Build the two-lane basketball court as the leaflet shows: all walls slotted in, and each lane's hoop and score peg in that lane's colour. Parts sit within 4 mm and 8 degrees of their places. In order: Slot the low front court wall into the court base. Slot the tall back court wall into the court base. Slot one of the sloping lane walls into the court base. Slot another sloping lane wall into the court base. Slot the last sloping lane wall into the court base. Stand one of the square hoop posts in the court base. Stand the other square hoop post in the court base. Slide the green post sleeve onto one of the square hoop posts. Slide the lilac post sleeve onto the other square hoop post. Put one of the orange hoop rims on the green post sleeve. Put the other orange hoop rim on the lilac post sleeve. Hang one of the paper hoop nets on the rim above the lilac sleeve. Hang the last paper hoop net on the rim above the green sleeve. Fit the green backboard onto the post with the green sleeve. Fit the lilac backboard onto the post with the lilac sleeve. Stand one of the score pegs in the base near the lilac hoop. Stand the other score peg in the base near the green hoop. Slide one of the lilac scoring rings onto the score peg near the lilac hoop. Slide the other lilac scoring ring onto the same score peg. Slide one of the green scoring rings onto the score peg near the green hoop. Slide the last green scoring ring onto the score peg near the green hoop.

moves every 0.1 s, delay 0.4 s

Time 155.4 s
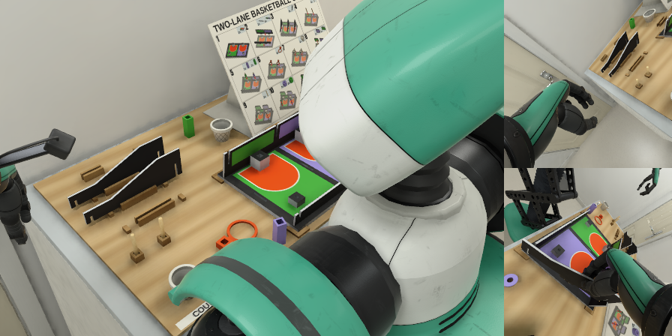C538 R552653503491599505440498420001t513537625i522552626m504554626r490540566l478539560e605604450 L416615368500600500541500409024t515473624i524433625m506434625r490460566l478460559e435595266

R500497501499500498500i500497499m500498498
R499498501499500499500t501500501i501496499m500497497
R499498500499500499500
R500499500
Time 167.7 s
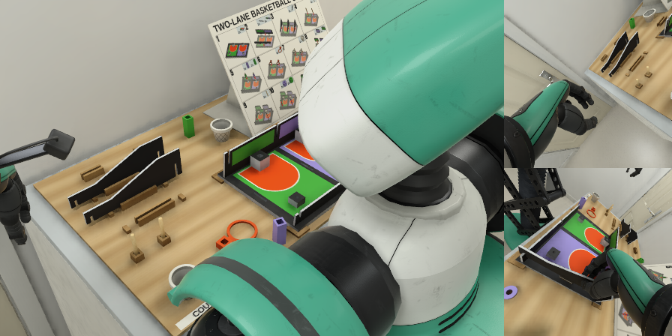C538 R551655504502600496428498430002t514538624i521555625m504555625r490540566l478539560e599605452 L415615368500600500541500409024t515473624i524433625m506434625r490460566l478460559e435595266

Rt501508497i499496498m501496498
hold
hold
hold
R500501501
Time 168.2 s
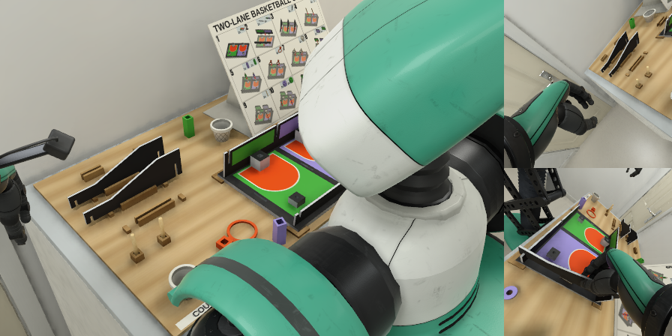C538 R551655504502600496428498430001t515538626i522554626m503555627r490540566l478539560e599605452 L415615368500600500541500409024t515473624i524433625m506434625r490460566l478460559e435595266

R499501501500500499500
R499501501500500498500
R499501502500500498500
R499501501
R499501501500500499500
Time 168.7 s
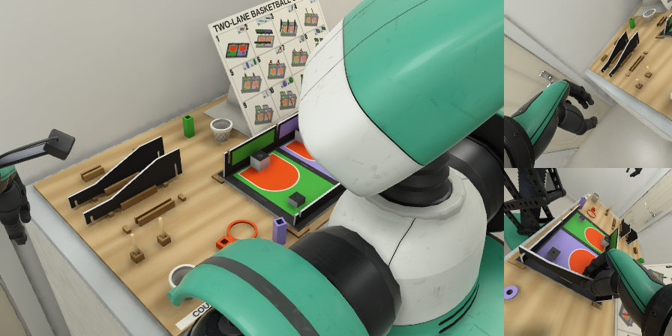C538 R551655504502600496428498430001t515539625i521555626m503555626r490540566l478539560e599605452 L416615368500600500541500409024t515473624i524433625m506434625r490460566l478460559e435595266

R499502500
hold
R500501500
hold
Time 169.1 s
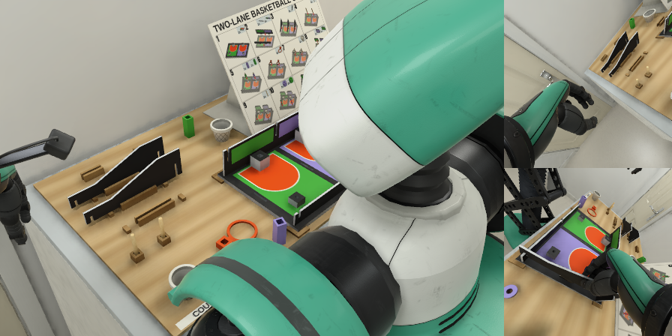C538 R550655505504600496428500430001t515539625i521555626m503555626r490540566l478539560e597605453 L416615368500600500541500409024t515473624i524433625m506434625r490460566l478460559e435595266

hold
hold
hold
hold
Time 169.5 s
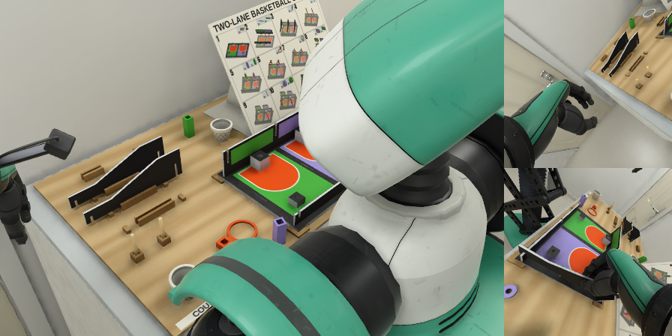C538 R550656505505600496428500430001t515539625i521555626m503555626r490540566l478539560e597606453 L416615368500600500541500409024t515473624i524433625m506434625r490460566l478460559e435595266

hold
R500500500500501500500
R500500499500503500500
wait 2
Rt500501499i501500500m501499499
Rt500502498m502499498
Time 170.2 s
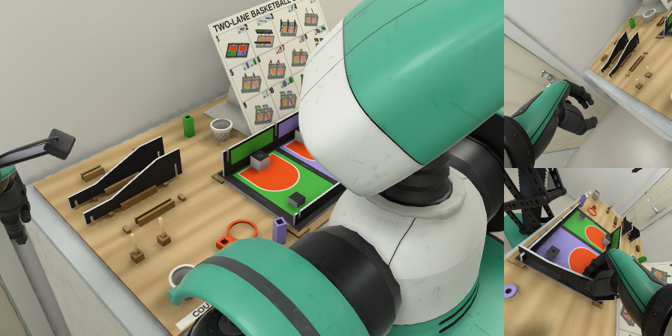C538 R550656505505600496428500431001t515539625i521555626m503555626r490540566l478539560e598606453 L416615368500600500541500409024t515473624i524433625m506434625r490460566l478460559e435595266

Rt500503497i501499500
Rt500505496i500498499m502498497
Rt500507497m501498498
R500500500t500508499i499497499m499497499
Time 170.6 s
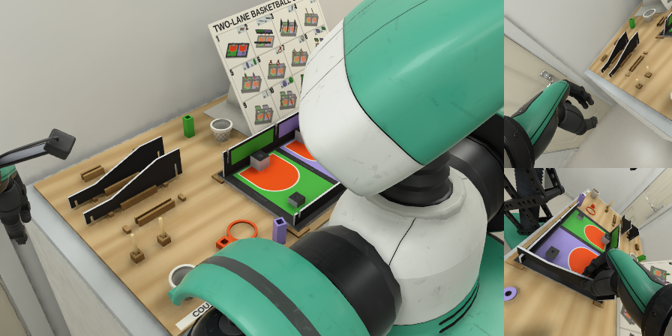C538 R550656505504600496427500432003t515537625i521555626m504555626r490540566l478539560e598606452 L416615368500600500541500409024t515473624i524433625m506434625r490460566l478460559e435595266

hold
hold
hold
R500500499501501500500
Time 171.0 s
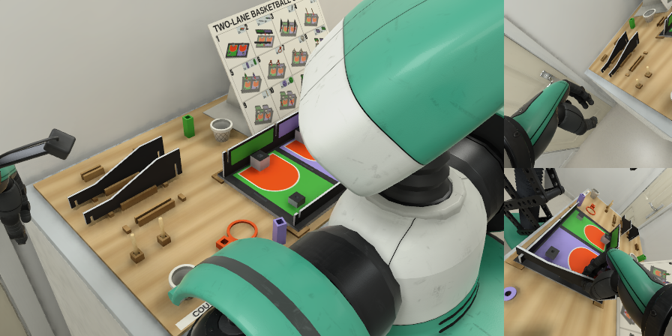C538 R550656505504600496427500432002t515539623i522555625m505555624r490540566l478539560e598606452 L416615368500600500541500409024t515473624i524433625m506434625r490460566l478460559e435595266

hold
R500499499500501501500
R500499500500501501500
hold
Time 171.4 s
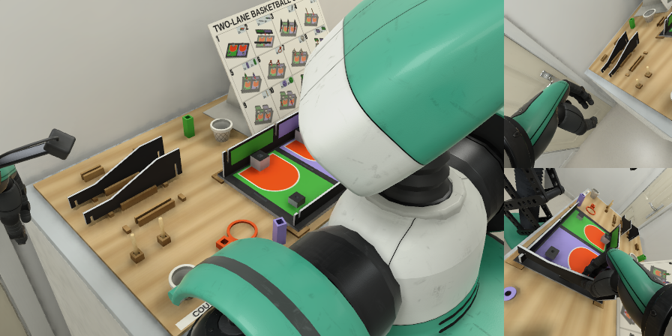C538 R550656505504600496427500432001t514539624i521555626m504556625r490540566l478539560e599606452 L416615368500600500541500409024t515473624i524433625m506434625r490460566l478460559e435595266

hold
hold
hold
R500500500501500501500
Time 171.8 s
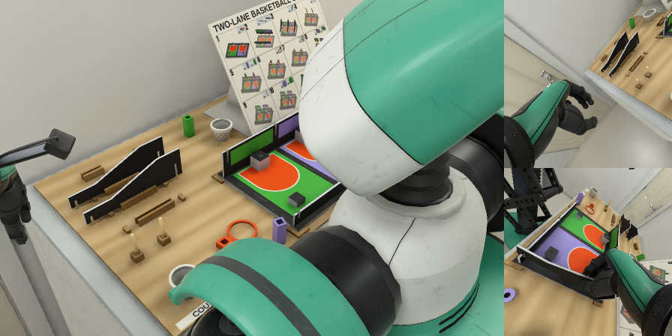C538 R550656505504600496426500433001t514539624i521555626m504556625r490540566l478539560e599606452 L416615368500600500541500409024t515473624i524433625m506434625r490460566l478460559e435595266

R500500499502500502500
R500500499502500502500
hold
R500500500501499501500
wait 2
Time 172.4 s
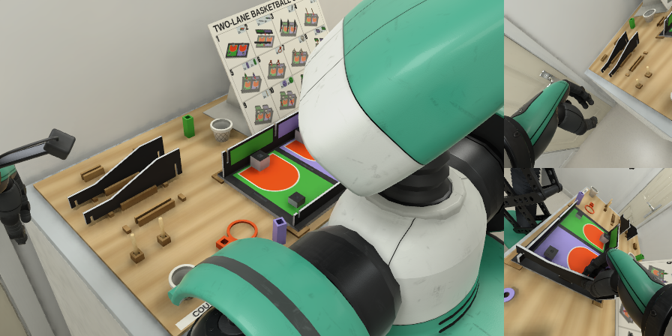C538 R550656504502600498425500433001t514539624i521555626m504556625r490540566l478539560e601605451 L416615368500600500541500409024t515473624i524433625m506434625r490460566l478460559e435595266

R501500500501500500500
hold
R501500500501499501500
hold
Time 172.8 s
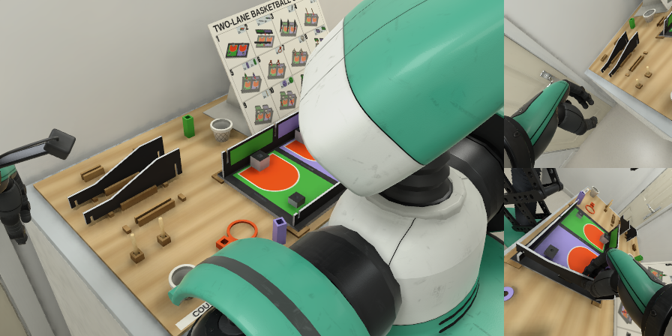C538 R550656505501600499426500433001t514539624i521555626m504556625r490540566l478539560e601605451 L416615368500600500541500409024t515473624i524433625m506434625r490460566l478460559e435595266

hold
hold
hold
hold
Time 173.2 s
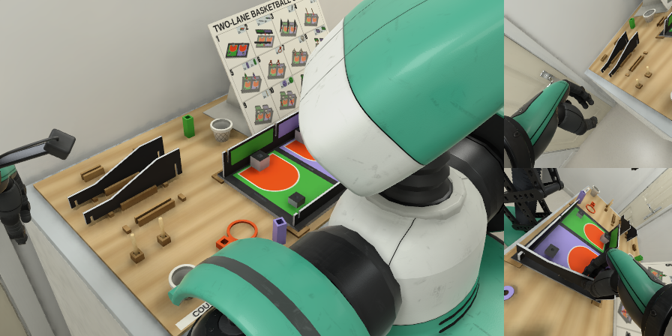C538 R550656505500600501427500432001t514539624i521555626m504556625r490540566l478539560e602605451 L416615368500600500541500409024t515473624i524433625m506434625r490460566l478460559e435595266

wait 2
R500499500499500501500
R500499500498500501500e498497501
R501500500498500502500
R501500501498500503500
R501500500498500502500
R500501500
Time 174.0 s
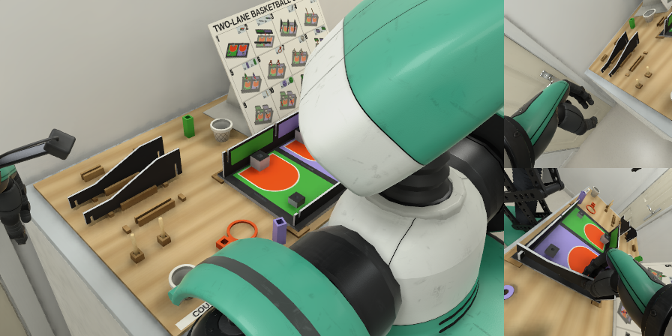C538 R550656505499600500427499432001t514539624i521555626m504556625r490540566l478539560e602605451 L416615368500600500541500409024t515473624i524433625m506434625r490460566l478460559e435595266

R500502500
R500502500
hold
R500501500
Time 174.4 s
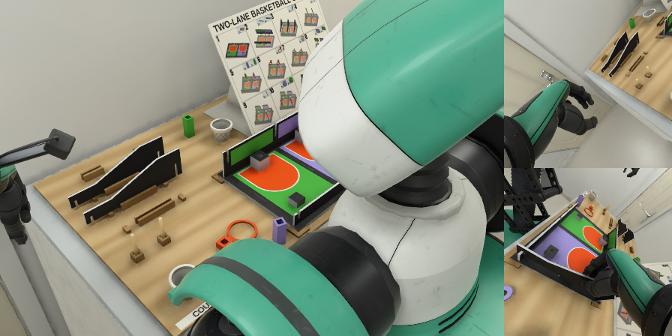C538 R550656505496600497427495432001t514539624i521555626m504556625r490540566l478539560e601605452 L416615368500600500541500409024t515473624i524433625m506434625r490460566l478460559e435595266

hold
hold
R500500500
hold
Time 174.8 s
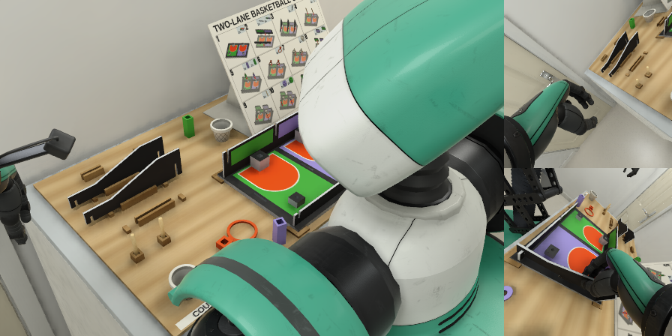C538 R550657505496600497427495432001t514539624i521555626m504556625r490540566l478539560e601605452 L416615368500600500541500409024t515473624i524433625m506434625r490460566l478460559e435595266

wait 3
R500500500
hold
R500501500
R500502500
R500502500
R501502500
hold
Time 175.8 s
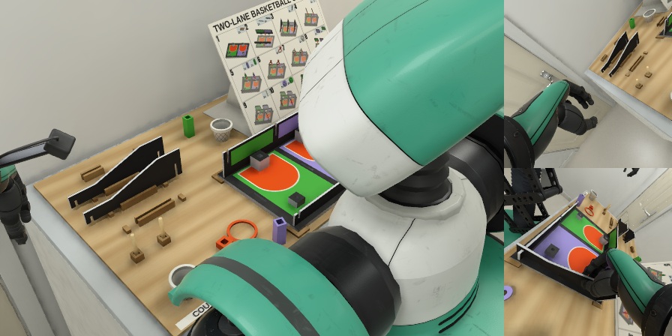C538 R550658505496600497427495432001t514539624i521555626m504556625r490540566l478539560e601605452 L416615368500600500541500409024t515473624i524433625m506434625r490460566l478460559e435595266

R500501500
R500501500
R500502500
hold
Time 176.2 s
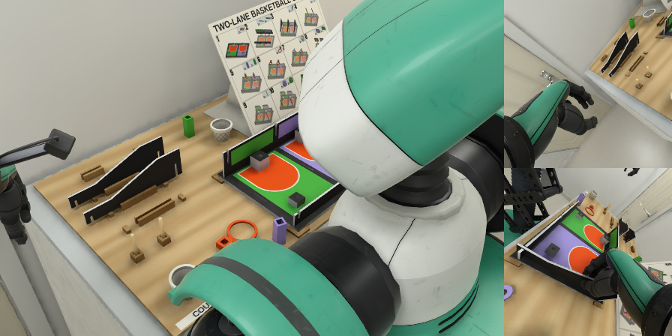C538 R550659505496600497427495432001t514539624i521555626m504556625r490540566l478539560e601606452 L416615368500600500541500409024t515473624i524433625m506434625r490460566l478460559e435595266

hold
hold
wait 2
Rt499500500i500499500m500499500
Rt500501500i500499500m500499500
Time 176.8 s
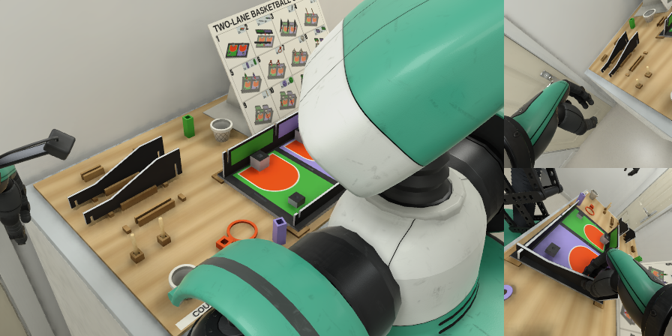C538 R550659505496600497427495432003t514538625i521556626m504556626r490540566l478539560e600606452 L416615368500600500541500409024t515473624i524433625m506434625r490460566l478460559e435595266

Rt500499500i500501500m500501500
Rt500499500i500502500m500502500
Rt500498500i500503500m500503500
Rt500497500i499503500m500503500
Rt501491500i500508500m500508500
R500499499t501490500i501509500m501509500
R500495499i502507500m502506500
R500490500m502503500
R500484500i502501500
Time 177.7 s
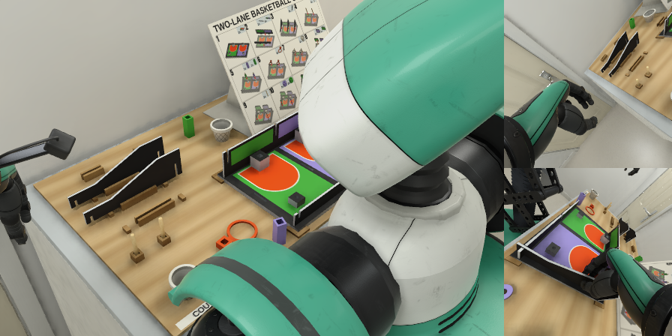C538 R550659505497600497427495432011t514534625i521560626m504561625r490540566l478539560e600606452 L416615368500600500541500409024t515473624i524433625m506434625r490460566l478460559e435595266

R500480500
R499477500
R496476498500502500500
R486479493501506500500
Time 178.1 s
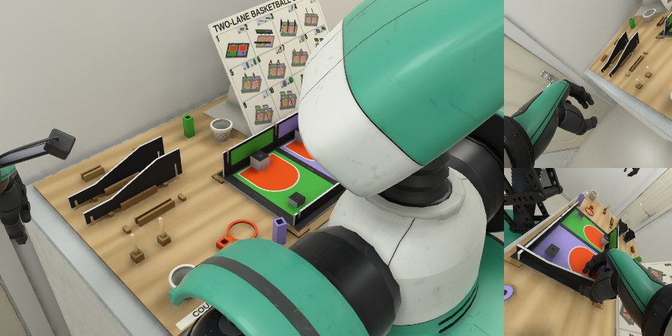C538 R550656505496600497427495432025t515527625i523567626m506567625r490540566l478539560e601605452 L416615368500600500541500409024t515473624i524433625m506434625r490460566l478460559e435595266

R475485487501510500500
R467491483501513499500
R462495481501514500500
R461497481501515500500
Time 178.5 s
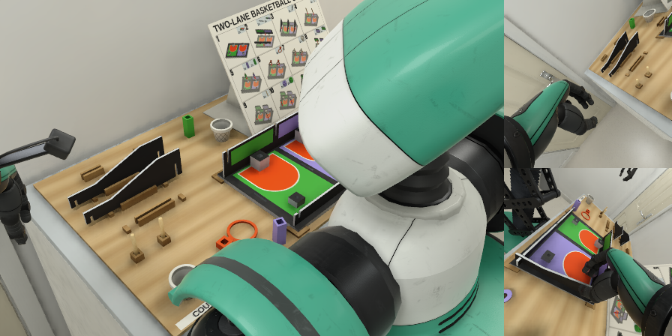C538 R548646503496600498424496435026t515526625i524567626m506567625r490540566l478539560e603603451 L416615368500600500541500409024t515473624i524433625m506434625r490460566l478460559e435595266

R460498481501516500500
R460498481502516500500e504496498
R460498480502516500500
R460497480502516500500
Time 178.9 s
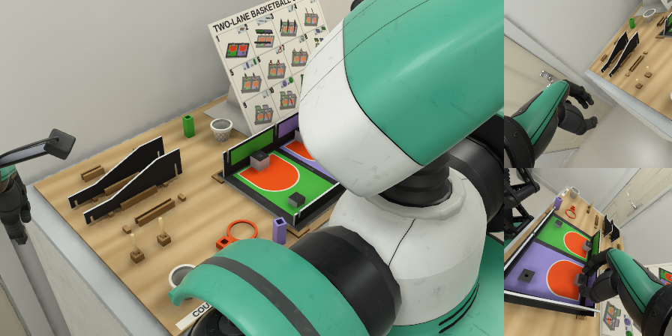C538 R534644497497600500414498449026t515526625i524567626m506567625r490540566l478539560e607602449 L416615368500600500541500409024t515473624i524433625m506434625r490460566l478460559e435595266

R460498480502516500500
R460498480502516501500
R460498480502516501500
R460497481502515500500
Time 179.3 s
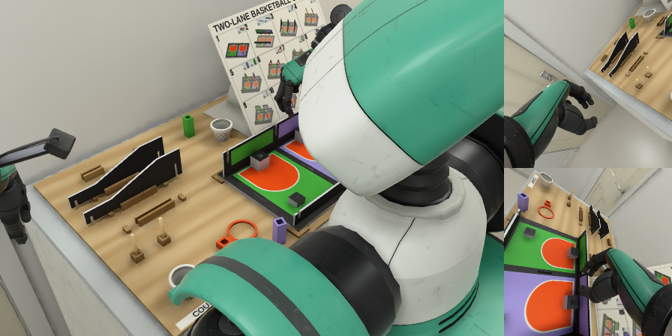C538 R517643489499600503404500470026t515526625i524567626m506567625r490540566l478539560e607601450 L416615368500600500541500409024t515473624i524433625m506434625r490460566l478460559e435595266

R460497481502515500500
R460498481501516500500e474500508
R460498481501516500500
R460497481502516500500
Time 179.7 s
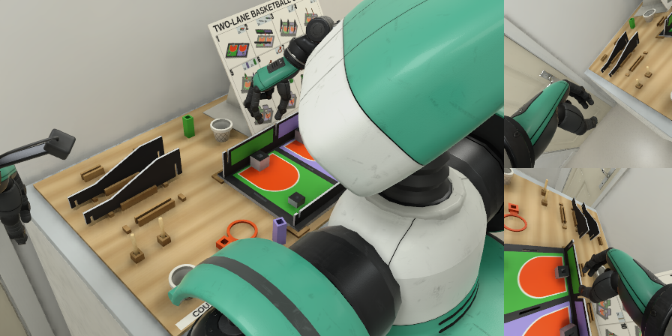C538 R498642479500600506400501496026t515526625i524567626m506567625r490540566l478539560e600603452 L416615368500600500541500409024t515473624i524433625m506434625r490460566l478460559e435595266

R461499480502516499500
R461498480502516499500
R461498480502516500500
R460497480502516500500e454497499
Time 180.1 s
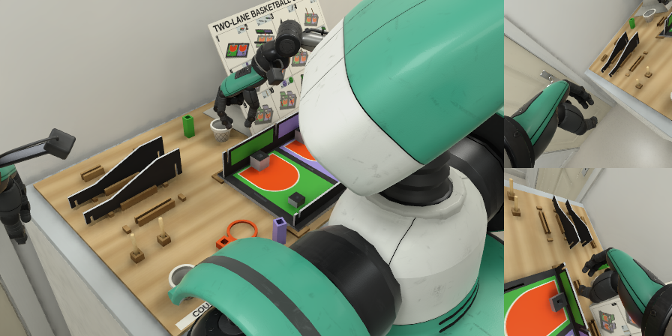C538 R483641472502600507401501517026t515526625i524567626m506567625r490540566l478539560e587603455 L416615368500600500541500409024t515473624i524433625m506434625r490460566l478460559e435595266

R460498481502515500500e452495496
R460498482502515499500
R460498481502516499500
R461498480502516500500
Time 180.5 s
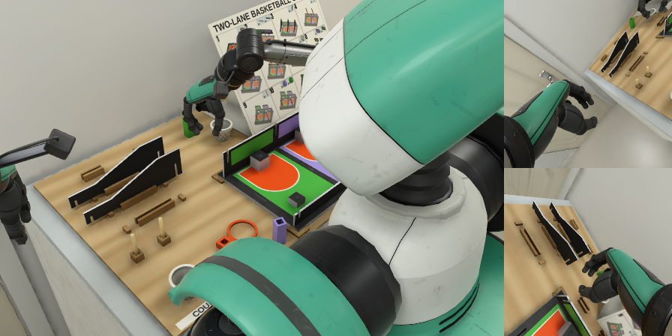C538 R466640464505600509408501539026t515526625i524567626m506567625r490540566l478539560e568603456 L416615368500600500541500409024t515473624i524433625m506434625r490460566l478460559e435595266

R462500481502515500500
R468508485502512500500
R476518489502508500500
R486525494501504500500
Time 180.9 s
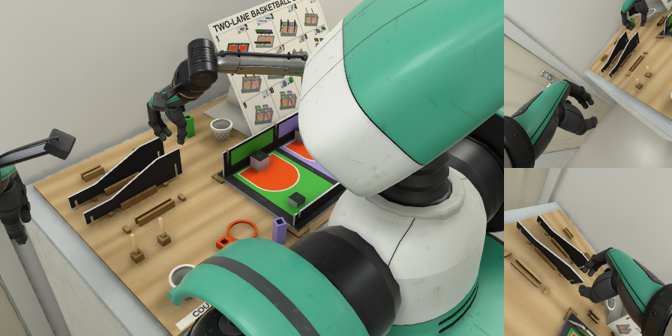C538 R449640456508599509420501560026t515526625i524567626m506567625r490540566l478539560e547602451 L416615368500600500541500409024t515473624i524433625m506434625r490460566l478460559e435595266

R493526498e494508495
R497523500
R499519500
R500516500
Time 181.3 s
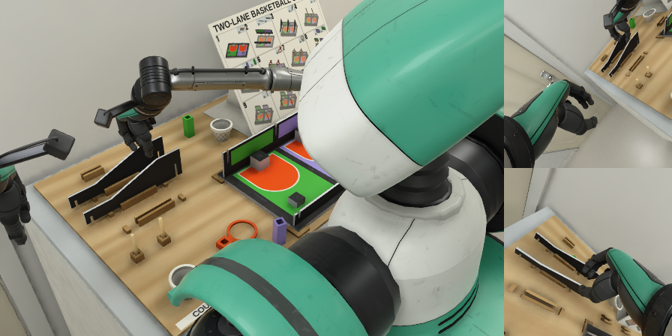C538 R437645450510599510430500571026t515526625i524567626m506567625r490540566l478539560e533604443 L415615368500600500541500409024t515473624i524433625m506434625r490460566l478460559e435595266

R501515500
R501513500
R500509500
R500504500
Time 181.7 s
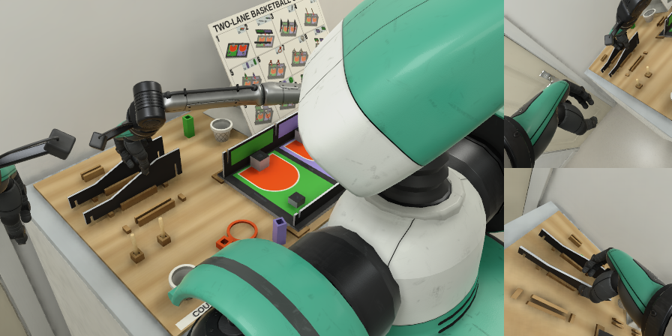C538 R435654450510599510430500572026t515526625i524567626m506567625r490540566l478539560e533607442 L416615368500600500541500409024t515473624i524433625m506434625r490460566l478460559e435595266

hold
R500500500
hold
hold
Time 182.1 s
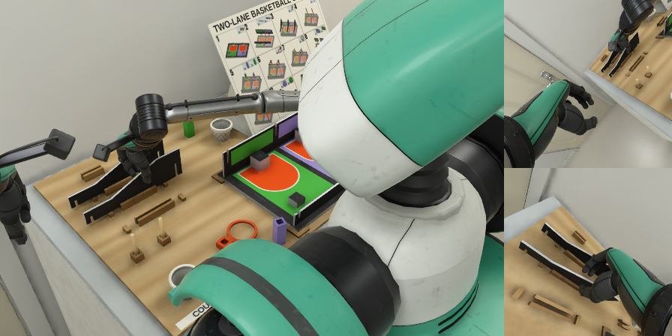C538 R435659450510599510430500572026t515526625i524567626m506567625r490540566l478539560e533609442 L416615368500600500541500409024t515473624i524433625m506434625r490460566l478460559e435595266

Rt501505500i497498500m498496500
Rt501513500i498494500m497493501
Rt501512500m498493501
Ri500494500m500492500
Ri499494500m500493499
Ri499493499m500495499
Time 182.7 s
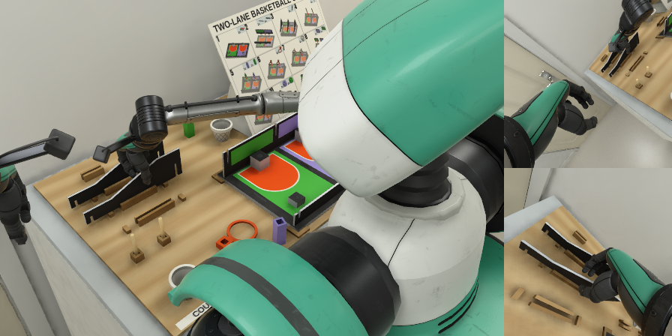C538 R435659450510599510430500572022t515529625i522566626m505566626r490540566l478539560e533609442 L416615368500600500541500409024t515473624i524433625m506434625r490460566l478460559e435595266

Rm500496499
Rt499502499m501495498
Rt499504498i500497499m501494497
Rt499505497i500496499
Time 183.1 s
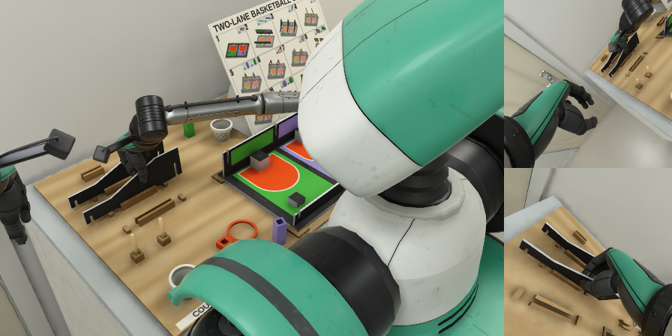C538 R435659450510599510430500572004t516538625i521558626m504557626r490540566l478539560e533609442 L416615368500600500541500409024t515473624i524433625m506434625r490460566l478460559e435595266

Rt499507497
Rt499509497i500496500
Rt499512497m499496498
R501498500
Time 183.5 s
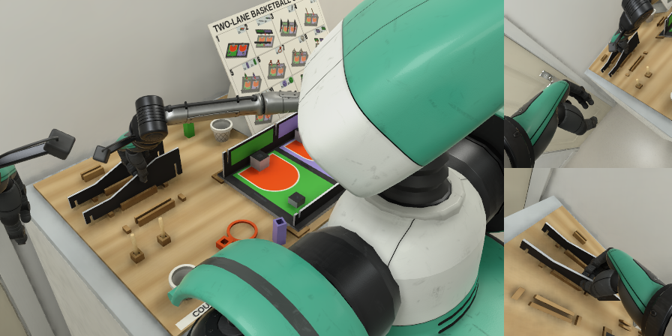C538 R435659450510599510430500572002t516537624i521554625m505554625r490540566l478539560e533609442 L416615368500600500541500409024t515473624i524433625m506434625r490460566l478460559e435595266

R501495500
R500493500
R500491500
R500491500
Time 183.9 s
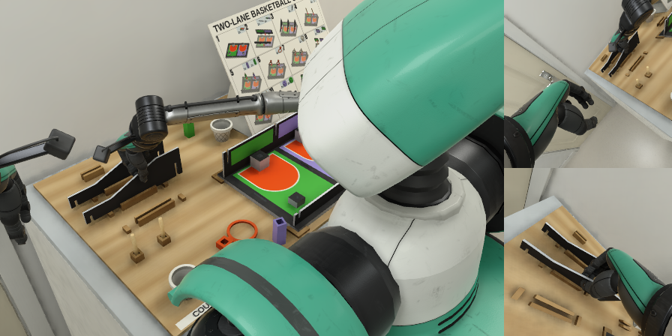C538 R435659450510599510430500572001t515539624i521554626m503554625r490540566l478539560e533609442 L416615368500600500541500409024t515473624i524433625m506434625r490460566l478460559e435595266

R500490500
R500488500
R501485500t498501500i500506501m502500501
R501487500
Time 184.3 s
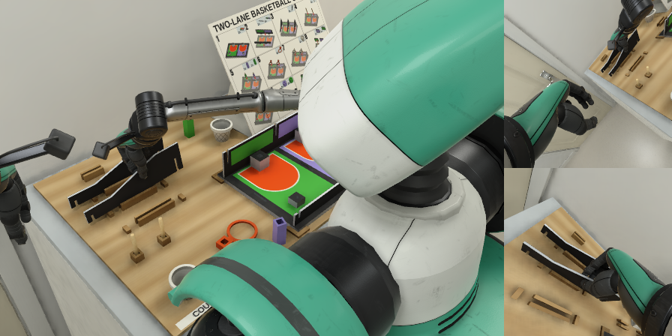C538 R435656450510599510430500572001t515539624i521555627m503554625r490540566l478539560e533608442 L416615368500600500541500409024t515473624i524433625m506434625r490460566l478460559e435595266

R500490500t498502499i499506500
Ri499504500m501498499
R500498500t499503499i500496499m500498498
Ri500493498m499497497
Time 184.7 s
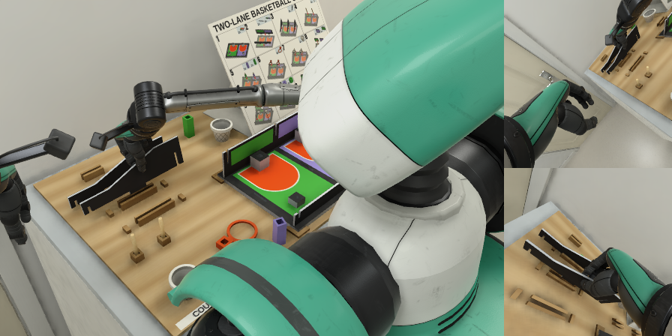C538 R436650450510599510430500572003t514539625i521559627m504555626r490540566l478539560e533606442 L416615368500600500541500409024t515473624i524433625m506434625r490460566l478460559e435595266

hold
hold
Rt500502500i500496499m500500501
Rt501502499i500494499
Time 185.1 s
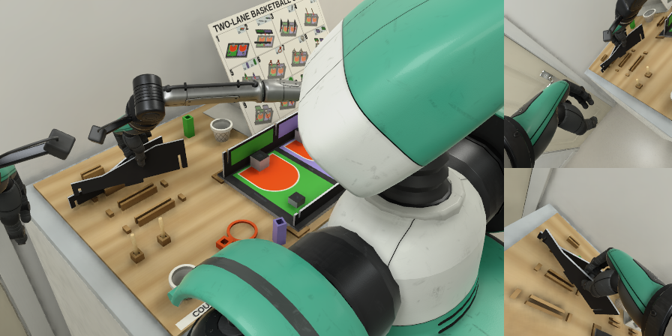C538 R435649450510599510430500572003t513540624i521560627m505555625r490540566l478539560e533605442 L416615368500600500541500409024t515473624i524433625m506434625r490460566l478460559e435595266

Rt502504499i500492498m500499502
Rt503505498i500492498m500497501
Rt503507497i500493497m500496499
Rt504509497i500496498m500496497
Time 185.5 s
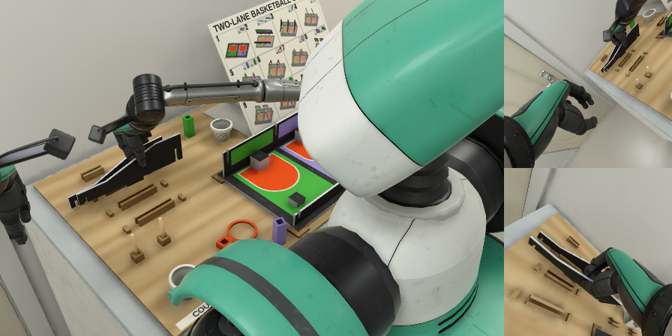C538 R435649450510599510430500572002t512538625i521556626m504555625r490540566l478539560e533605442 L416615368500600500541500409024t515473624i524433625m506434625r490460566l478460559e435595266

hold
hold
hold
R500494499
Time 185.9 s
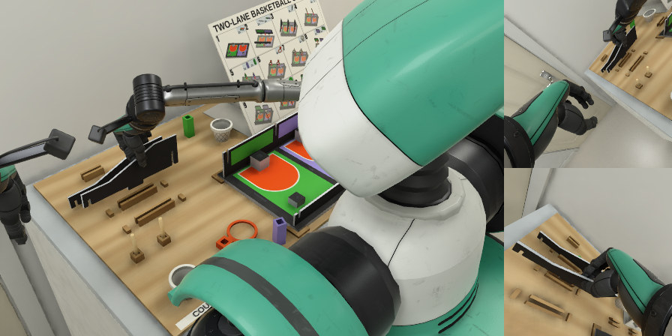C538 R435649450510599510430500572001t513537624i522552625m504554626r490540566l478539560e533605442 L416615368500600500541500409024t515473624i524433625m506434625r490460566l478460559e435595266

R500488499501500500500e499491500
R500481499502500500500
R501477499502500500500
R504475499502498500500
